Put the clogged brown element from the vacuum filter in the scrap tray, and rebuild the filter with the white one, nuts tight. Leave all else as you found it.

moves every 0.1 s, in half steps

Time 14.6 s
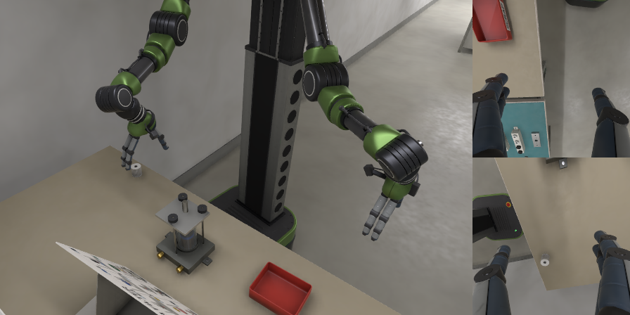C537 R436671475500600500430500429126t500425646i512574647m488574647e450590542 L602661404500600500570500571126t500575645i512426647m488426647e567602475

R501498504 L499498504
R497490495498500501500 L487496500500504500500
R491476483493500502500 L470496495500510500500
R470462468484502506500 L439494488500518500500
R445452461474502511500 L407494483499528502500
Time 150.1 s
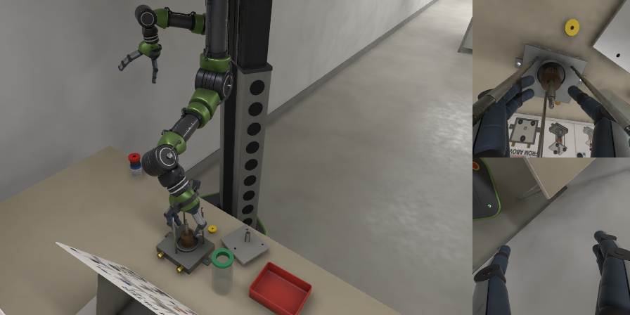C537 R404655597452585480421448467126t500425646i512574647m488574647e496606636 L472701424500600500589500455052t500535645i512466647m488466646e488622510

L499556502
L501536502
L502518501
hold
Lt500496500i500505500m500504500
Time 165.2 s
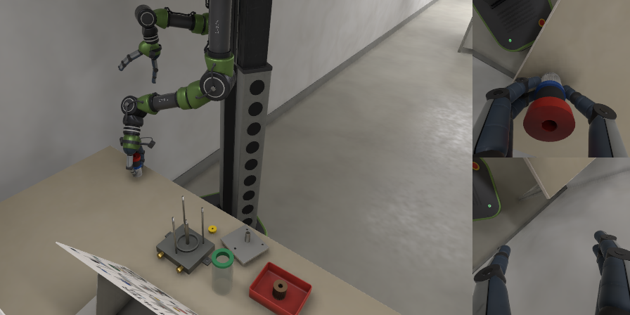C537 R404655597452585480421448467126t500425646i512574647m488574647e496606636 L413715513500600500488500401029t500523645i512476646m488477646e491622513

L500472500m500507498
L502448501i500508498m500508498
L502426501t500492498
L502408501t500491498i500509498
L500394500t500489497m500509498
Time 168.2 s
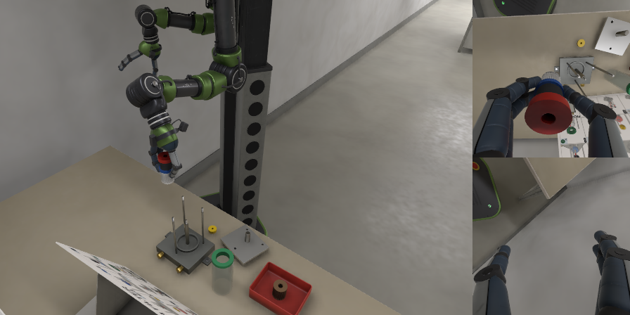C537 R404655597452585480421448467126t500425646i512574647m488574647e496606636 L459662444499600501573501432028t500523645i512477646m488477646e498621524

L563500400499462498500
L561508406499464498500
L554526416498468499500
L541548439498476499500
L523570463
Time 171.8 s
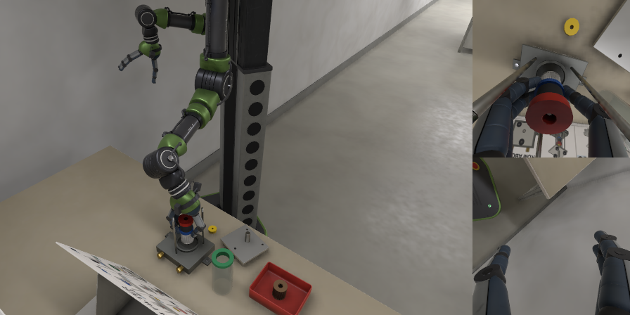C537 R404655597452585480421448467126t500425646i512574647m488574647e496606636 L473702424500600500589500454028t500523645i512477646m488477646e488622509

L500536500
L500528500
L500518500
hold
hold
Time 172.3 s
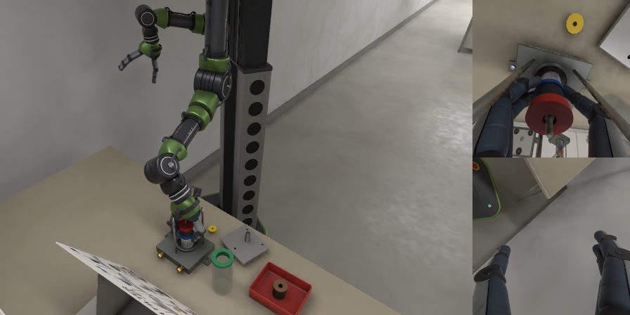C537 R404655597452585480421448467126t500425646i512574647m488574647e496606636 L473707424500600500589500454028t500523645i512478646m488478645e488622508

hold
hold
L501502498
hold
hold
hold
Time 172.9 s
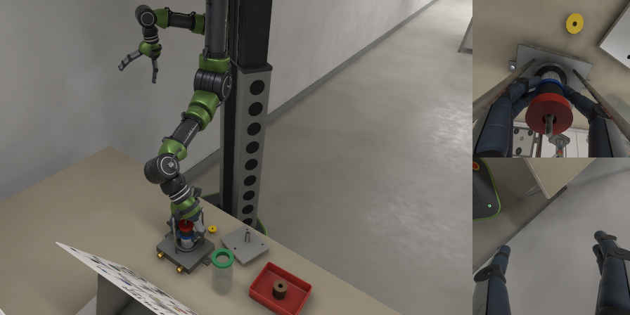C537 R404655597452585480421448467126t500425646i512574647m488574647e496606636 L473707424500600500589500454028t500523645i512477646m488478646e488622508

L500500500
hold
hold
hold
L500500500
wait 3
L500506500t500491498i500508498m500507499
L500510500t500497499i500503499m500503499
L500512500t500501500i500499500m500499500
L500506500t500502500i500498500m500498500
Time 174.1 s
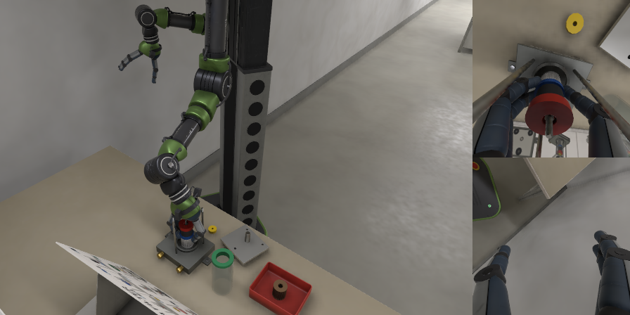C537 R404655597452585480421448467126t500425646i512574647m488574647e496606636 L473707424500600500589500454030t500524645i512476646m488477646e488622508

L502478501t500503500i500497500m500497500
L502442501t500504500i500496500m500496500
L501406502t500510500i500490500m500490500
L499382502i500489500
L501370502i500491500m500493501
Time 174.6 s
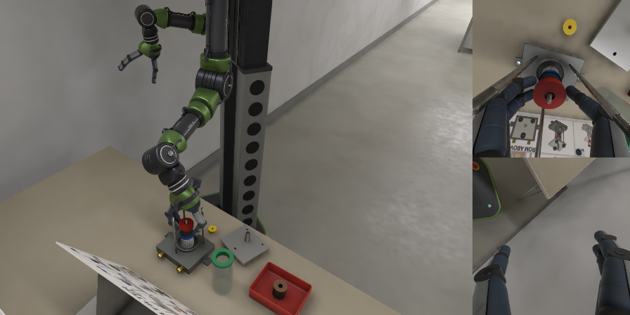C537 R404655597452585480421448467126t500425646i512574647m488574647e496606636 L473698424500600500589500454044t500531645i512469646m488470646e489622511

L503368505t500496500i500504500m500504500
L512374514t500496500i500504500m500504500
L525388528501502498500t500496500m500505500
L549420552501506498500t500496500i500505500m500504500
L572458574502510499500i500505500
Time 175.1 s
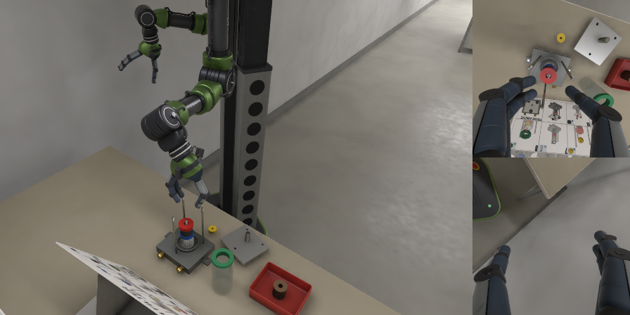C537 R404655597452585480421448467126t500425646i512574647m488574647e496606636 L476671428500600499588500453043t500530645i512469646m488471646e491622517

L585498586502512499500
L579528584500512500500t500497500i500502500m500502500
L555566560500510500500t500500501i500501500m500501500
L530598532t500496500i500503500m500503500
L511622512t500501500i500501500m500500501
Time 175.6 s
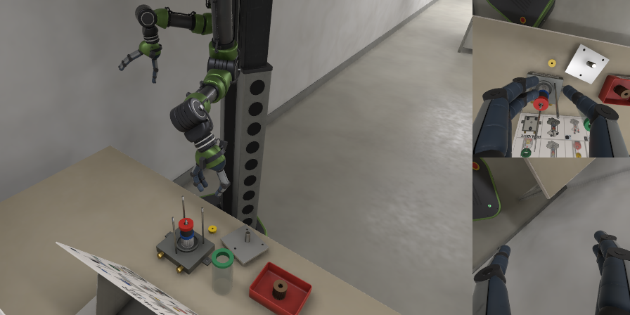C537 R404655597452585480422448467126t500425646i512574647m488574647e496606636 L490678442500600500584500446036t500527646i512473646m488474646e495620535

L503632503
L500628500m500499500
L500620500
L500598500
L501576502
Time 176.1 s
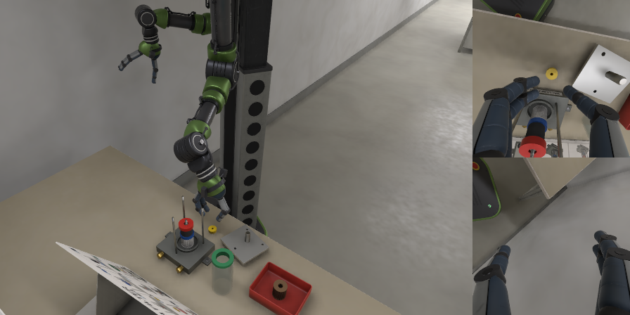C537 R404655597452585480421448467126t500425646i512574647m488574647e496606636 L490704442500600501584500446036t500528645i512474646m488474646e494621531

L501544502
hold
L500506500
hold
L500500500
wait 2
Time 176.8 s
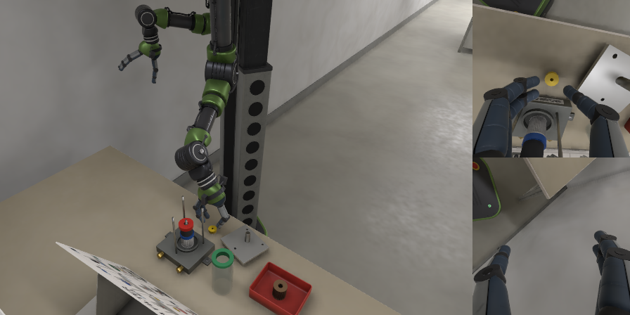C537 R404655597452585480421448467126t500425646i512574647m488574647e496606636 L490709442500600500584500446037t500528645i512474646m488474646e494621530

L502520501
L502540501
L502552501
L500550500t500496500i500504500m500504500
L500534500t500495500
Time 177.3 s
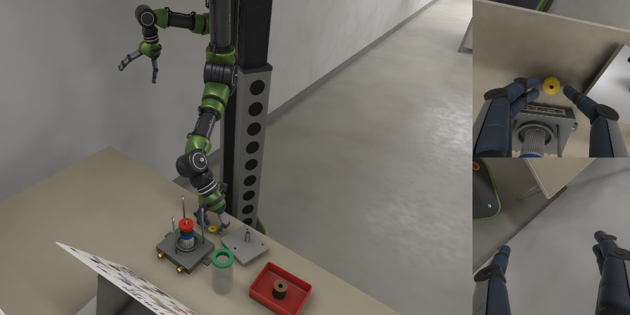C537 R404655597452585480421448467126t500425646i512574647m488574647e496606636 L490718442500600500584500446034t500526645i512475646m488475646e493621527

Li500504500m500505500
Lt500495500i500504500m500504500
Lt500495500i500504500m500504500
Li500504500m500504500
Lt500495500i500504500m500504500
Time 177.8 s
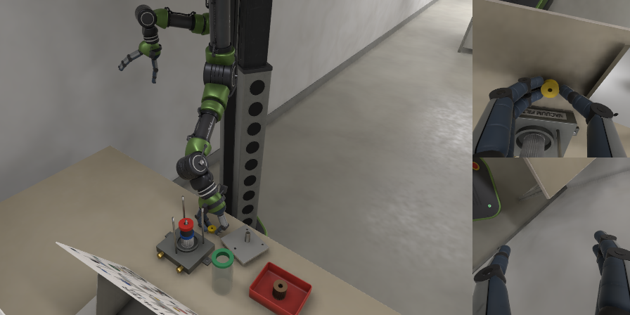C537 R404655597452585480421448467126t500425646i512574647m488574647e496606636 L490719442500600500584500446022t500520646i512480647m488481646e493621526

Lt500501500i500499500m500504500
Lt500501500i500499500m500505500
Lt500494498i500505499m500504499
Lt500487495i500510497m500507497
Lt500489497i500508498m500505498
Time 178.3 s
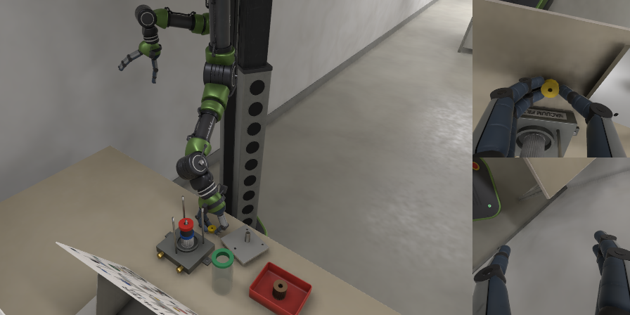C537 R404655597452585480421448467126t500425646i512574647m488574647e496606636 L490719442500600500584500446019t500518645i512481647m488483646e493621526

Lt500492497i500506498m500504498
L500488500t500490497i500508498m500507498
L500468500i500509497m500507497
L500442500
L501420502
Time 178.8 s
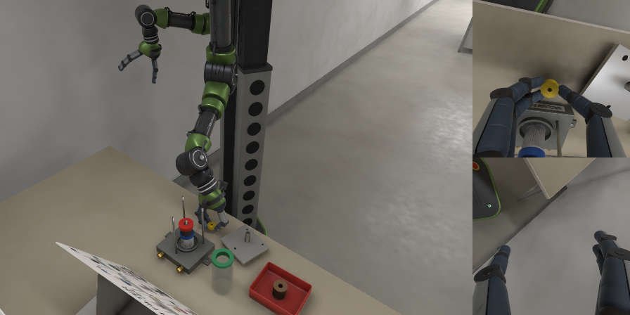C537 R404655597452585480421448467126t500425646i512574647m488574647e496606636 L490713442500600500584500446019t500518645i512481647m488483646e493621528

L501400502
L500384500t500489496i500510497m500508498
L500374500t500488495i500511496m500509497
L500370500t500486495i500513496m500510497
L499370502t500486494i500513495m500511496
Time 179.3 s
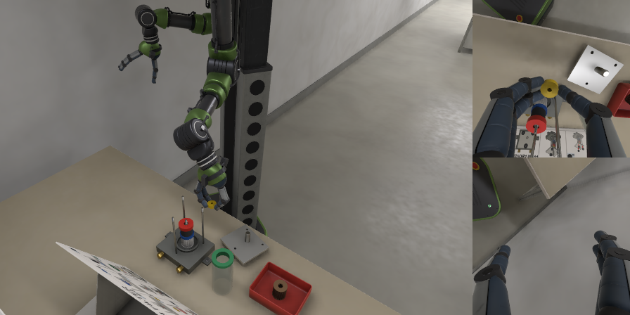C537 R404655597452585480421448467126t500425646i512574647m488574647e496606636 L490688442500600500584500446018t500517645i512481647m488483646e495620535

L498370499
L485386487501498498500i500514495
L461412461500494500500
L435444437500492500500
L418472419502490501500
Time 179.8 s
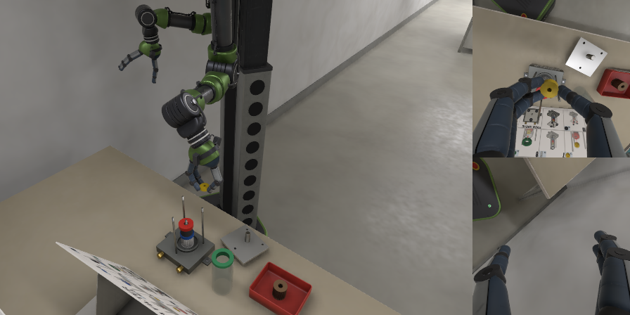C537 R404655597452585480422448467126t500425646i512574647m488574647e496606636 L484669436500600499586499449018t500517644i512481646m488484646e495621529

L419500422502490501500t500491498i500510497m500507498
L432528434502492501500
L453552455500494500500
L475568478t500489496
L492572493t500488495i500512496m500508497
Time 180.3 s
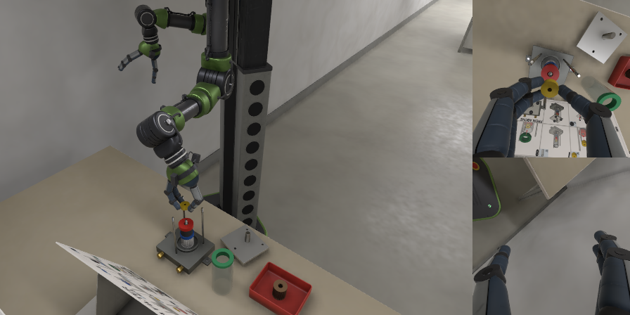C537 R404655597452585480421448467126t500425646i512574647m488574647e496606636 L472677424501600500588499453019t500518645i512481647m488483646e490622513

L499568502t500486494i500513495m500510496
L501552502i500514495
L502530501t500489496i500512496m500509497
L500512500t500491497i500510497m500507498
hold
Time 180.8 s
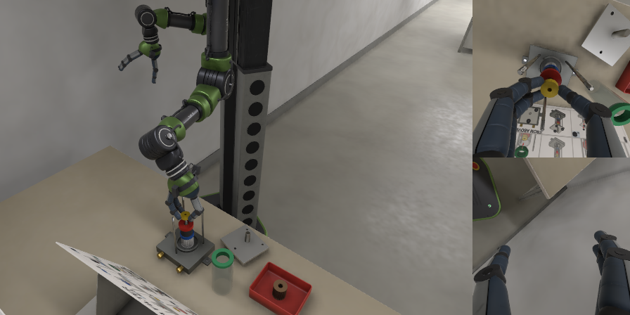C537 R404655597452585480421448467126t500425646i512574647m488574647e496606636 L473685424501600500588500453018t500518645i512481646m488484646e489622512

hold
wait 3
L502502501
L502506499
L503508497
L503508497
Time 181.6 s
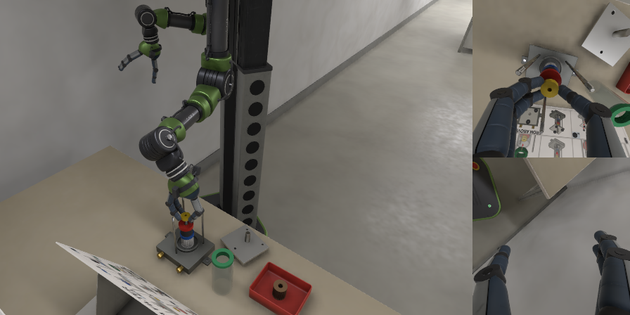C537 R404655597452585480421448467126t500425646i512574647m488574647e496606636 L473686424501600500588500453018t500518645i512480647m488483646e489622512

L504506501
L503504505
L498502506
L496502505i500511496
L496502501t500491497
